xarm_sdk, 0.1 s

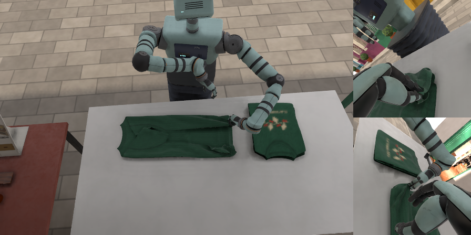R 310 129 172, 0 0 -100, 58 82 0, 45, tips 13 10 104, 18 68 105, 4 68 105. L 431 282 59, -8 -8 -99, 65 76 -11, 0, tips 13 -36 104, 19 -41 105, 4 -42 105. Base. Camera 1114 91 1284, -49 -10 -87, -13 99 -4
right.set_servo_cartesian([309.5, 128.8, 171.5, 179.8, -0.2, 144.7])
right.set_gripper_position(473)
right.move_thumb(12.7, 10.4, 104.3)
right.move_index(17.8, 67.8, 105.2)
right.move_middle(3.8, 68.0, 105.2)
left.set_servo_cartesian([431.1, 282.0, 58.8, -173.8, -0.4, 139.5])
left.set_gripper_position(0)
left.move_thumb(12.6, -36.0, 104.4)
left.move_index(19.2, -40.6, 105.0)
left.move_middle(3.5, -41.9, 104.9)
base.move(0.0, 0.0, 0.0)

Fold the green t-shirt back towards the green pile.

right.set_servo_cartesian([309.6, 128.8, 171.5, 179.8, -0.2, 144.7])
right.set_gripper_position(477)
right.move_thumb(12.9, 9.9, 104.6)
right.move_middle(3.9, 67.6, 105.7)
left.set_servo_cartesian([440.8, 286.2, 41.6, -173.4, -0.1, 139.4])
left.move_thumb(15.5, -58.5, 93.7)
left.move_index(15.5, -27.1, 98.2)
left.move_middle(4.2, -35.3, 101.5)
base.move(-0.1, 0.1, 0.0)
